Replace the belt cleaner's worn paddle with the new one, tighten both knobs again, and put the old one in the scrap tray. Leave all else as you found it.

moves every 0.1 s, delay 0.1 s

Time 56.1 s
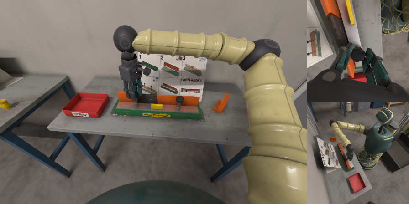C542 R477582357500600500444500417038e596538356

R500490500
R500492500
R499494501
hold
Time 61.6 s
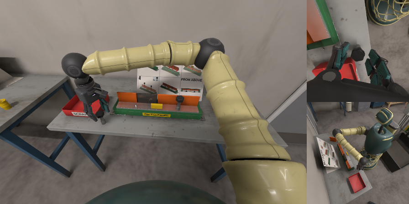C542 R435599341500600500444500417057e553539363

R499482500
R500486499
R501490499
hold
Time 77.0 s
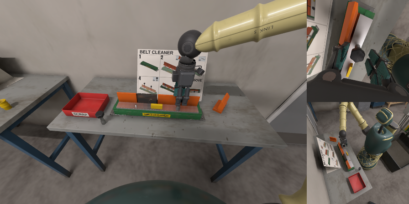C542 R532585352500600500499500400057e628485295

R500500500500499500460
R500500500500500500460
R499501499500500500490
R499501499500500500490
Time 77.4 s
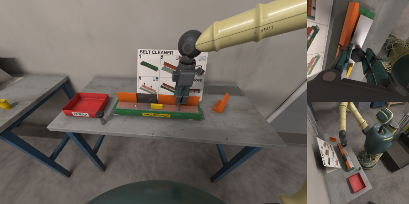C542 R532585353500600500500500400038e628485295

R499501499500500500490
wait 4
R499500499500492500500
R499499498500482500500
R500499498500469500500
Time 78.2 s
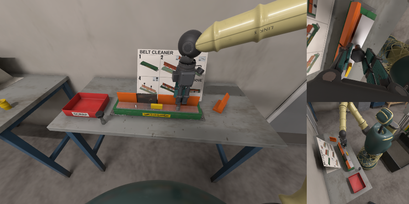C542 R532585352500600500512500401038e629487296

R500499499500458500500
R500499499500453500500
R500499499500453500500e516525514
R500499499500452500500
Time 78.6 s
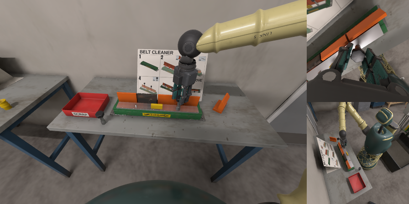C542 R532585353500600500563500423038e634493299

R500499499500452500500
R499499499499452500500
R499499499499452500500
R500499499499452500500
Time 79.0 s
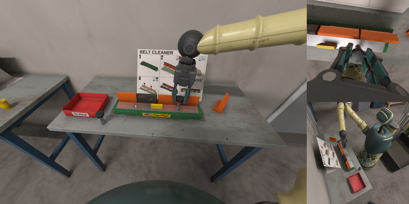C542 R532585353500600500600500491038e639504306

R500500499499452500500
R500500499499452500500e508520510
R500500499499452500500
R500500499500453500500
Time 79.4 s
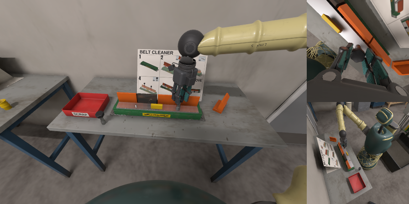C542 R532585353500600500586500551038e642510308

R500500499500455500500
R500500499500464500500
R501499499500473500500
R500499499500468500500e503512506
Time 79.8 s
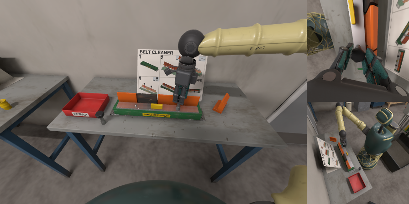C542 R531585353500600500543500590038e644516311

R500499499500459500500
R501499499500454500500
R501499499500452499500
R501499499500452499500
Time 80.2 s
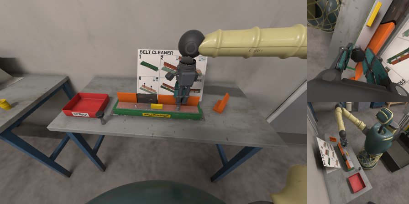C542 R531585353500600500484500599038e646521314

R501499499500453500500e503514507
R501499499500453500500
R501499500500453500500
R500499500500452500500
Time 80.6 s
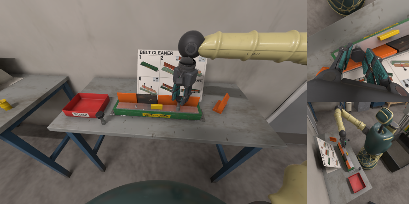C542 R531586353500600500424500564038e646527316

R500499499500452500500
R500499499500453500500e502513505
R500499499500453500500
R500499500500453500500
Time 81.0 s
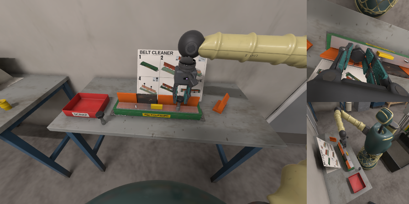C542 R531585352500600500400500499038e647531319

R500499500500456500500
R500499500500472500500
hold
hold
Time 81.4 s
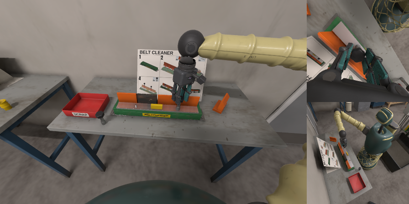C542 R531585352500600500413500450038e647535320

hold
R500499500500500500519
hold
hold
hold
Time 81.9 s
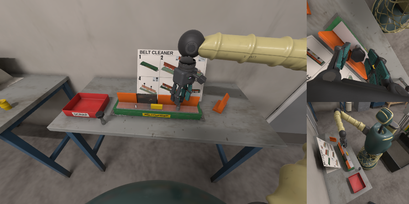C542 R531585352500600500414500450059e647535320

R499501500500503500500
R499501500500509500500
R500501499500521500500
R500501499500538500500e500495497
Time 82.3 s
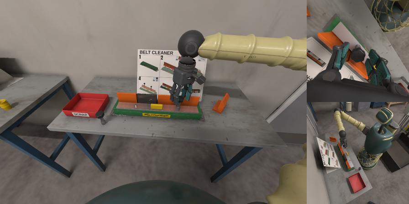C542 R531586353500600500409500459057e647534320

R500500499500549500500
R499499500500552500500
R499499499500552500500
R499499499500552500500
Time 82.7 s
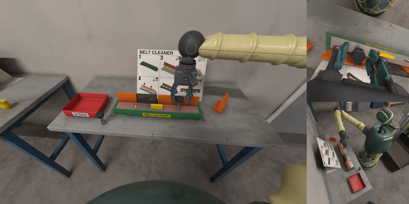C542 R531586353500600500402500520057e647531318

R500499500500553500500e498489495
R500499500500553500500
R500500500500552500500
R499499500500552500500
